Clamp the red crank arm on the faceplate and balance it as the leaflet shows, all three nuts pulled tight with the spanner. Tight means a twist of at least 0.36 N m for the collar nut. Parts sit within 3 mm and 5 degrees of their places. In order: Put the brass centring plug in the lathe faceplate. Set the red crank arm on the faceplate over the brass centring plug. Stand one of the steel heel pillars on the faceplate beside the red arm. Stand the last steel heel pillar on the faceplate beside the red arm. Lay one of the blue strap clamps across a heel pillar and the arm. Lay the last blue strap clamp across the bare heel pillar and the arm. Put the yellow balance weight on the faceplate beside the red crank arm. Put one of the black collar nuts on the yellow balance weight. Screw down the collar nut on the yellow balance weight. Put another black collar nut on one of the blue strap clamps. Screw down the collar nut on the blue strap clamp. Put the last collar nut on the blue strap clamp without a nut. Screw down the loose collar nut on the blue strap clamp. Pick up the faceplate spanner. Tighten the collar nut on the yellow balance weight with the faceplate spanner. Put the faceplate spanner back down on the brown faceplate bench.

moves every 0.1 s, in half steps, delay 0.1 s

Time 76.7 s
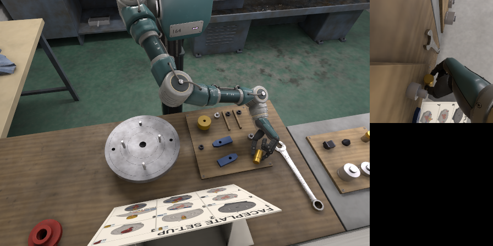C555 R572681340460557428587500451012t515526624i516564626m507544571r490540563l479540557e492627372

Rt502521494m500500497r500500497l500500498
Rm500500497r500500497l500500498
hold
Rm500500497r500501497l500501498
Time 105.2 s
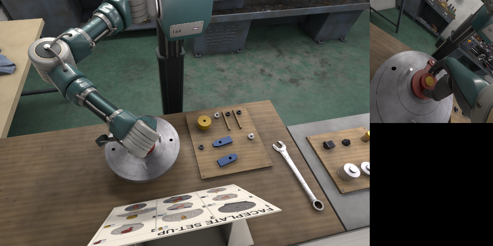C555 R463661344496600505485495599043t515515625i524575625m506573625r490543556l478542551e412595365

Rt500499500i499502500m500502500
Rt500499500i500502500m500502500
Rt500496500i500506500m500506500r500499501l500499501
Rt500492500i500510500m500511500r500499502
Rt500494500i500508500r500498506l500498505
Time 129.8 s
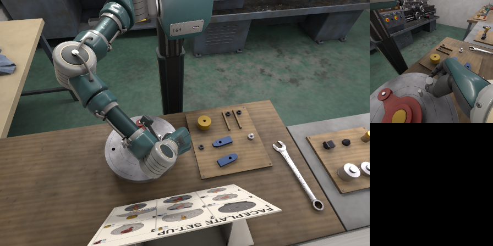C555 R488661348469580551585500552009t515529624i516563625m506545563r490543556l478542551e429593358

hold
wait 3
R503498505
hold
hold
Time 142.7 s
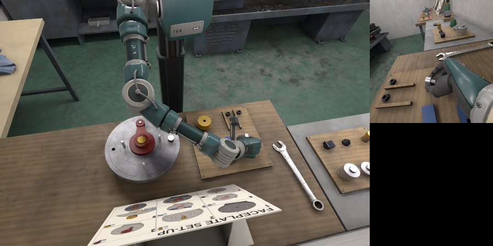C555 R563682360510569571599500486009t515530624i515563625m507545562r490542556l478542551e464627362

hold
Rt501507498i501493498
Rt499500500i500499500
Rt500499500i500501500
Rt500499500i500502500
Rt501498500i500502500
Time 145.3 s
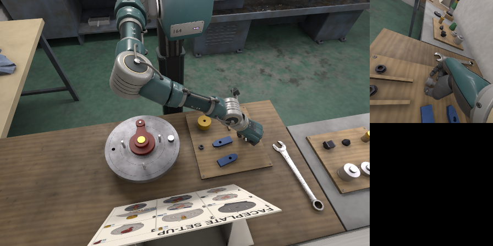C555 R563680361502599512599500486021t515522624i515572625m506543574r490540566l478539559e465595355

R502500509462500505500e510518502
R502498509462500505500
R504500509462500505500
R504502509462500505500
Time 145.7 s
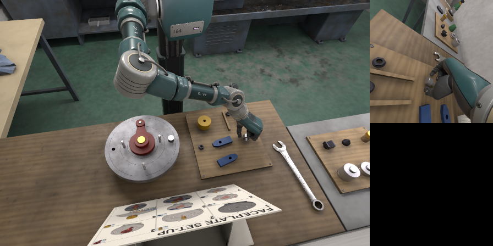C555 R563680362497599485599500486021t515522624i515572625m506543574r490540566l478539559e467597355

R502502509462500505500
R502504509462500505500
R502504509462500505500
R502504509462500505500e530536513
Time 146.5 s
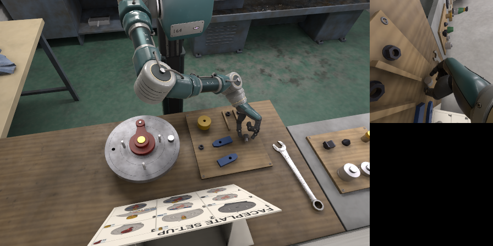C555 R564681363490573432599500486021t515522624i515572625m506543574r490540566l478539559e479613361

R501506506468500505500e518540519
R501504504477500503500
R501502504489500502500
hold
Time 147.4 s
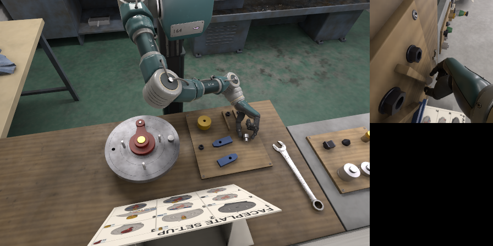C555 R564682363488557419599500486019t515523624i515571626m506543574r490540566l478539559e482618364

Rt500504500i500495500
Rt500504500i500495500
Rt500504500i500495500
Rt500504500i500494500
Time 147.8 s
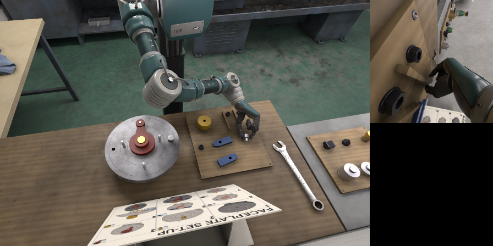C555 R564682363488557419599500486011t515528624i515565626m506543574r490540566l478539559e482618364

Rt500502499i500496499
Rt501507498i501492497m500500498r500500499l501500499
Rt501513496i502487495m500500497r500500497l501500497
Rt501515496i502487496m500500497
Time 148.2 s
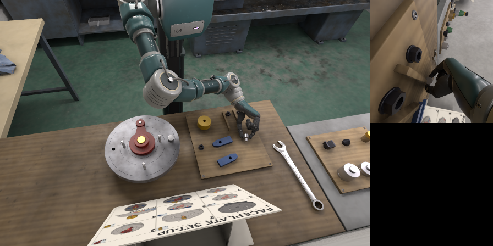C555 R564682363488557419599500486009t515528624i515562625m506544573r490540564l479539558e482618364

Rm500500497r500500497l501500497
Rm500500497r500500497l501500498
R500496502i502487496m500500497l500500498
R500490502m500500497r500500497l500500498
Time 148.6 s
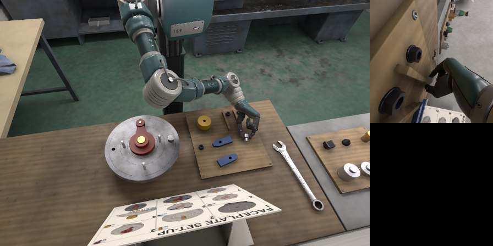C555 R564682363488557419599500486009t515529624i515562625m506544569r490540561l479539555e482618364

R500484502
R500482502m500500497r500501497l500501498
R500478502
R500478502m500500497l500501498
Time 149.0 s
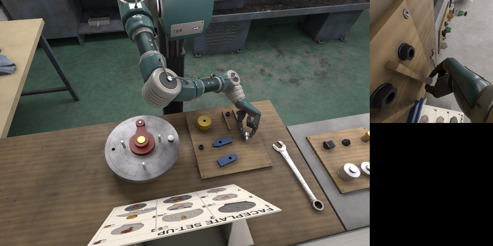C555 R563678363488557419599500486009t515529624i515562625m506544566r490540558l479540553e482617363

R501484502
Rm500501498r500501499l500501499
hold
hold
R500474502r500501499
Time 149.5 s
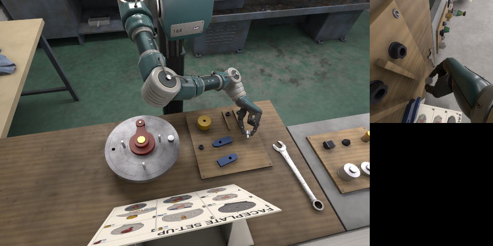C555 R564676363488557419599500486009t515529624i515562625m506545563r490541557l478541551e481616362

R496444501502500500500
R484422498506500499500
R466414494511500498500e453448475
R441418488519500496500e419440469
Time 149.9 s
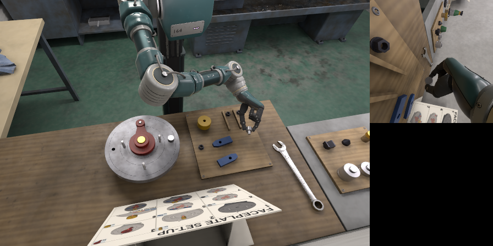C555 R562666363489559420599500486009t515529624i515562625m506545563r490542556l478541551e478610360

R422432484528500496500
R405454478534500496500
R395472475538500496500
R393484475540500495500e341476514
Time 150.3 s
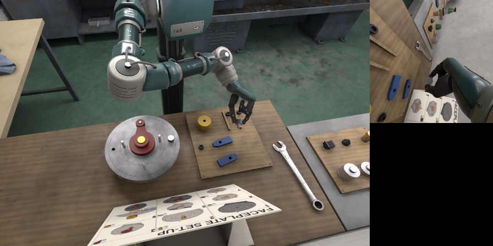C555 R546652359491573433599500486009t515529624i515562625m506545563r490542556l478541551e456600354

R395488475538502495500e341474529
R395490475538502495500e352470544
R395492476540500495500
R394490477540500495500
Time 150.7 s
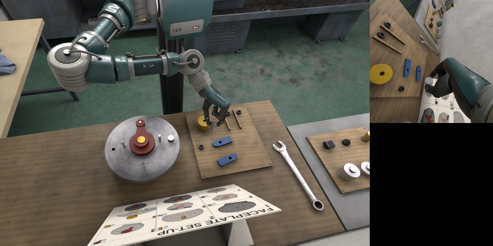C555 R523650354494590456599500486009t515529624i515562625m506545563r490542556l478541551e422594360

R395490475538500495500
R395492475538500495500
R395492474538500495500
R396492472538500495500
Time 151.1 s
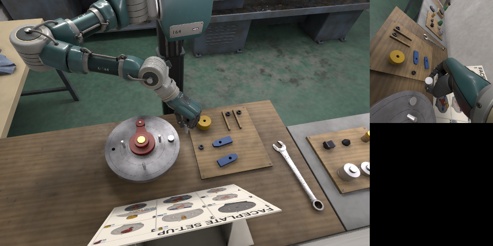C555 R500648350498599484599500486009t515529624i515562625m506545563r490542556l478541551e397591376

R395496474540500497500e451502552
R395496475540500497500e466502539
R397496476540500495500e475502529
R395496475540500495500e485504519
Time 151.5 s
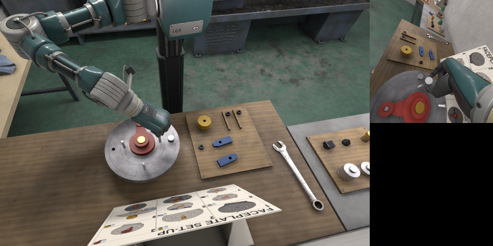C555 R474647344503599516599499486009t515529624i515562625m506545563r490542556l478541551e385592389

R395496475538500495500
R394500477538498496500
R398506478538498496500
R416520482533500498500
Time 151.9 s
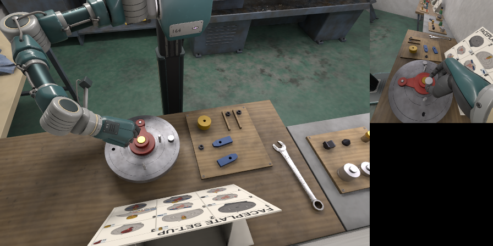C555 R454646340507591540599498485009t515529624i515562625m506545563r490542556l478541551e384593390

R437534487525500500500
R459546492516498502500
R478550497510498500500
R490548500e517508479
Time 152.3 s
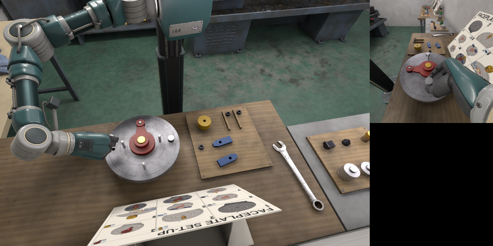C555 R438654337509582557599499485009t515529624i515562625m506545563r490542556l478541551e388597385

R498540501e514506483
R500524502e509506490
Re503508497
R501500502
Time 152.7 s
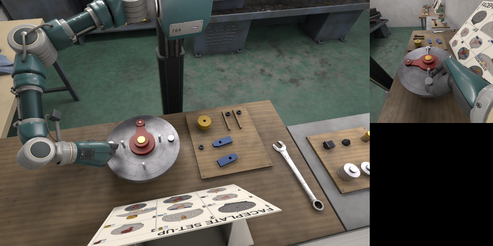C555 R437661337509581558599499486009t515529624i515562625m506545563r490542556l478541551e389598384

hold
hold
hold
hold
R503504503
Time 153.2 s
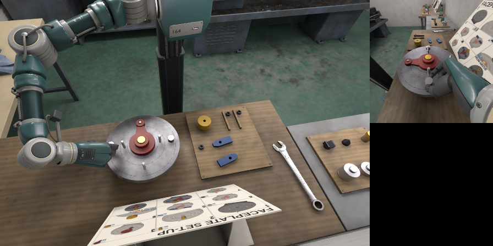C555 R437661336509581558599499486009t515529624i515562625m506545563r490542556l478541551e389598384

R503510503501500502500
R503512503
R501512502
R501514504
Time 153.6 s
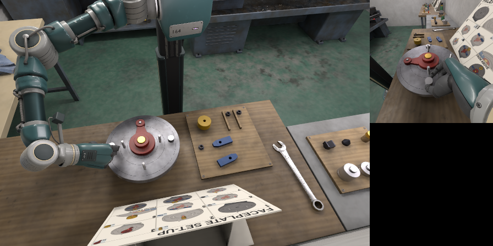C555 R437663336508581559599500486009t515529624i515562625m506545563r490542556l478541551e390599383

R501514504
hold
R503500503
hold
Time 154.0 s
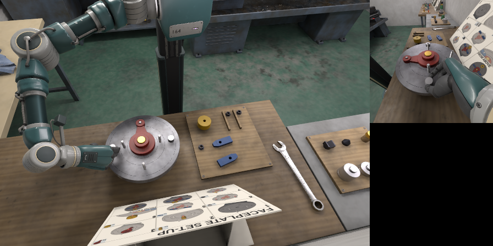C555 R437666337508581559599500486009t514529624i515562625m506545563r490542556l478541551e390600383

hold
R501498502
hold
Rt501507498i501493498
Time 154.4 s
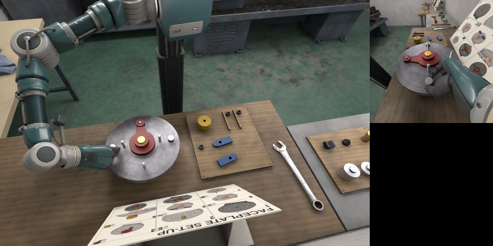C555 R437666336508581559599500486009t514529624i515562625m506545563r490542556l478541551e390600383

Rt500499500i500499500
Ri500501500
Rt500499500i500502500
Rt500499500i500502500
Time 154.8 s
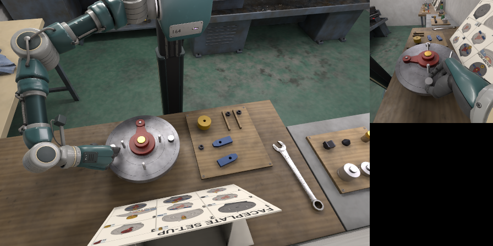C555 R437666336508581559599500486012t514527624i515564626m506545563r490542556l478541551e390600383

Rt500498500i500503500
Rt501494500i500507500m500498503r500500503l500499501
Rt501495500m500499503r500499504l501498505
Rm500498507r500498508
Ri500502500m500499507
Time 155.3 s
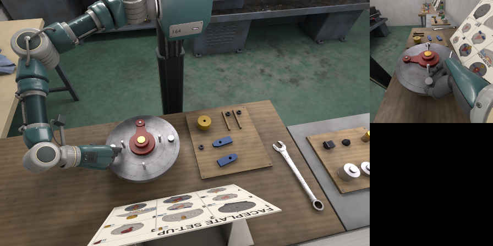C555 R437666336508581559599500486019t515522624i515570625m506544565r490542558l478540553e390600383

Rm500500506r500499504l500500502
Rm500501504r500500502l500500502
R501488502r500500502
R501468502l500500502
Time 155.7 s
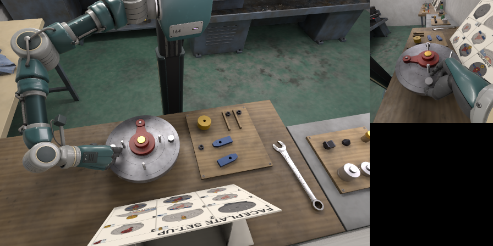C555 R437666336508581559599500486021t515521624i515572625m507543573r490540565l479539557e390600383

R507444506498496500500
R515424508498492500500
R533418510496484501500
R551430510492472500500e518476477
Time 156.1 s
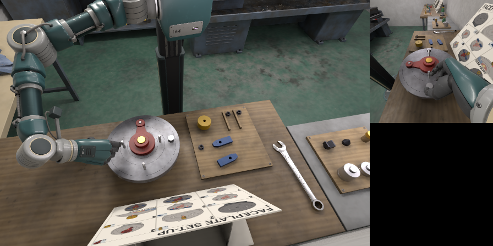C555 R439655337507581558599500488021t515521624i515572625m507543574r490540566l478539559e389597384

R563454513490466500500
R569478514490464500500
R568496516490462500500
R566506517490462498500
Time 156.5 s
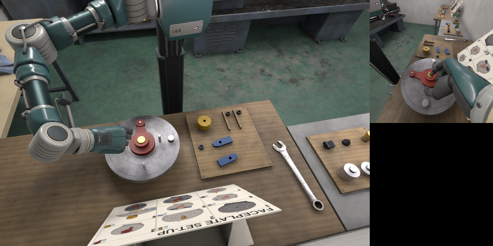C555 R450645339494585552599500512021t515521624i515572625m507543574r490540566l478539559e393593379

R565512519489464495500
R565516519489464495500
R564518517489464495500e547504464
R564518515491464496500e549500466
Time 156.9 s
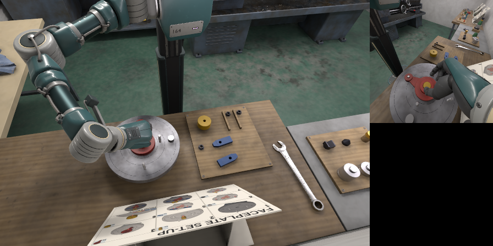C555 R466648342481590540591500542021t515521624i515572625m507543574r490540566l478539559e404594370

R564520515491464494500e553502465
R564520517491464494500e555510468
R564518517490464491500e551512473
R562518516492462492500e558510472
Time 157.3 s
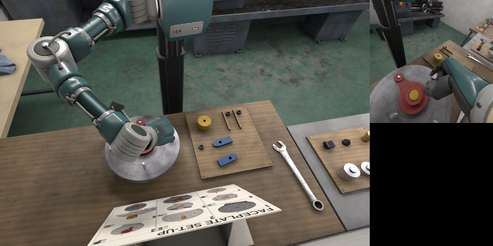C555 R478652344476592530578500563021t515521624i515572625m507543574r490540566l478539559e413595364

R562518516492462492500
R564518517492464492500
R564520517494464490500
R562520516494464488500
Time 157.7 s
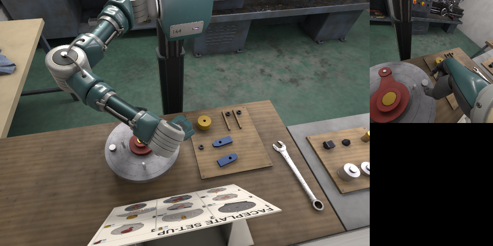C555 R491656346475595517557500582021t515521624i515572625m507543574r490540566l478539559e425597359

R560518516494464488500e561510485
R562518516496464491500e564506488
R562518516496464491500e566510491
R562520516496464489500e567514493
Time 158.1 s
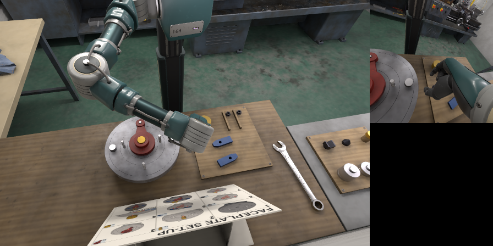C555 R506661349480598507530500596021t515521624i515572625m507543574r490540566l478539559e443601355

R562520516497464487500e564512497
R560522516498462489500
R560520514498462489500
R562518515499464487500
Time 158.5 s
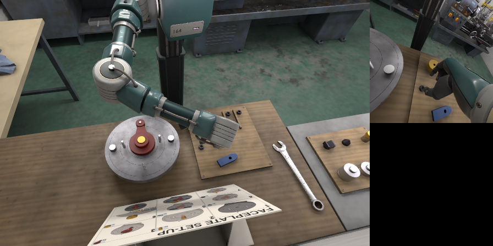C555 R518666352487599501505499600021t515521624i515573625m507543574r490540566l478539559e454603355

R562518515501464488500
R560520514500464490500
R556518513502466490500
R549516509502470492500e566506517
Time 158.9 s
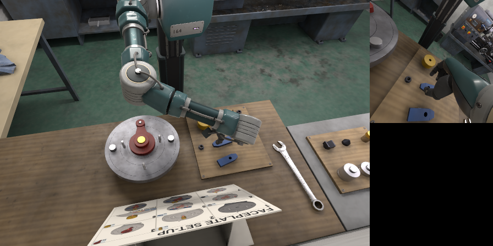C555 R533671354496600499475500597021t515521624i515573625m507543574r490540566l478539559e473607358

R535512508501480494500e548500513
hold
R501498502499498498500
hold
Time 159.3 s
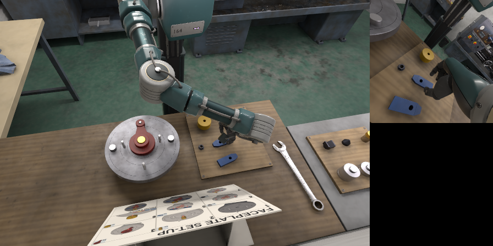C555 R539673355500600501463499593021t515521624i515573625m507543574r490540566l478539559e478607359

hold
R501500502t500499500i500502500m500500501
Rt500492502i501510502m499500509
Rt500480502i502517502m498513534
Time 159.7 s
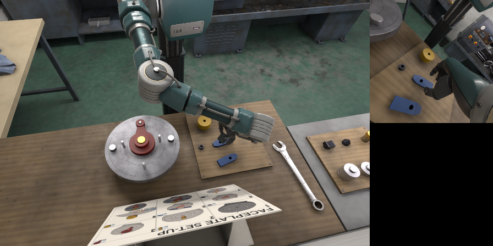C555 R539672355500600500463500593025t515519625i515576626m506543577r490540566l478539559e478607359

Rt500473499i505526499m497541547
Rt500476497i507522497m500554539
Ri506514497m502544516
Rm502526501
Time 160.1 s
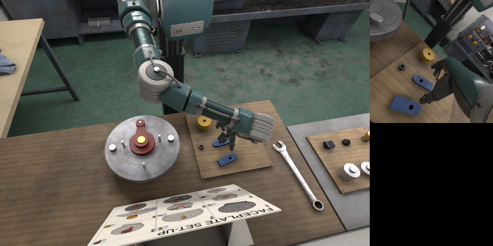C555 R539672355500600500463500593088t515492624i522602625m504588626r490540566l478539559e478607359

Rm501512499
hold
R501502502t500505501i500491501m500492500
R500506502t500510501i500486501m500488500
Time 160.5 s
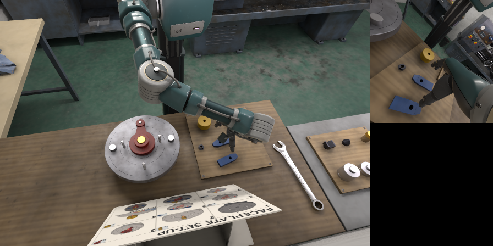C555 R539673355500600500463500593096t515489623i523603625m506603625r490540566l478539559e478607359

R499510504t500514501i500487500m500488500
R499510504t500513500i500489500m500489500
R501510504t500512500i500488500m500488500
R501510502t500512500i500487500m500488500
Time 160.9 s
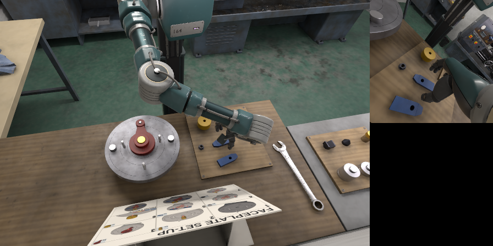C555 R539675355500600500463500593064t515506624i523585625m506587625r490540566l478539559e478608360

R500514502t500512500i500494500m500489500
R499520504t500505500i500499500m500498500r500500499
R501524504t500499500i500498500m500499500r499500500
R501528502t500502500i500497500m500497500
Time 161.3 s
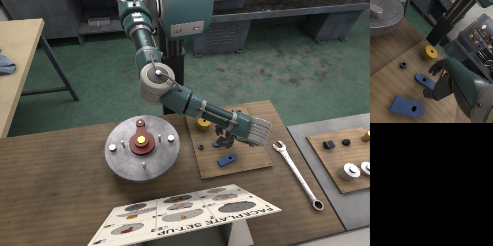C555 R539679355500600500463500593049t515515625i523578625m506579625r490540566l478539559e479611360

R500524502t500504500i500498500
Rt501512498i500495499m500494498r500500497l501500498
Rt500501500i500499500m500499500r501500500l501500501
Rt500504500i500497500m500498500l501500500
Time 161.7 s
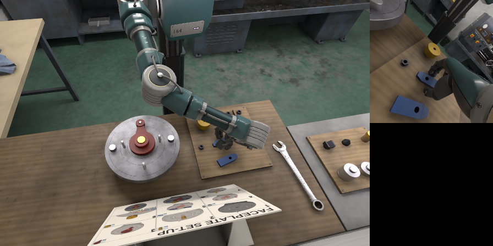C555 R539682355500600500463500593037t516522624i523574625m506574624r490540565l479539558e480612361

Rt500508499i500494500m500495500r500501498l500500499
R501502502t501515497i500491499m500491498r500500497l500500497
Rt501515497i499491499m500491498
Rt501512497i499492498m500493498r500500497l501501498
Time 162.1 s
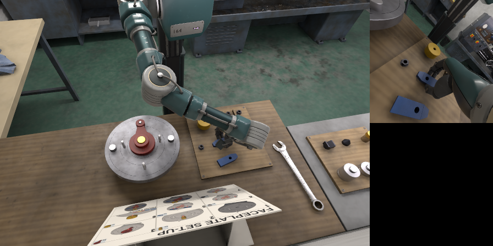C555 R539682356500600500463500593024t516529623i524569625m506569624r490540563l479539557e480612361

Ri499492498m500493498l501501498
Rt500511497m500492498r500500497l501501498
R501498502r500500497l500500498
R501494502t500512497l500500498
R500488500r500501497l500500498
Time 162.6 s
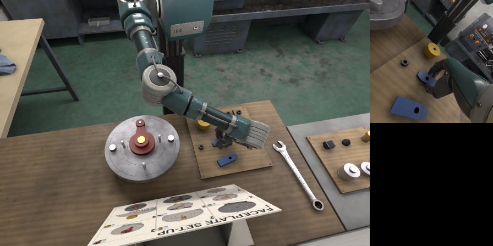C555 R539682356500600500463500593023t516529623i523568625m506567624r490540559l479540554e480612361

R500480502
R499476504
R501472502t501514496i500493499m500492498r499501499l500501499
R501476502
